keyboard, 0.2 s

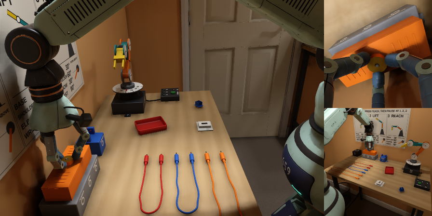R -237 330 453, 0 100 0, -84 0 -53, 22, tips 0 -21 146, 15 11 145, -15 10 145. Base. Camera 433, -3 43 90, 100 6 0

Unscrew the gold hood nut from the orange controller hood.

> x2 thumb 0 -6 3 index 4 4 2 middle -5 3 2
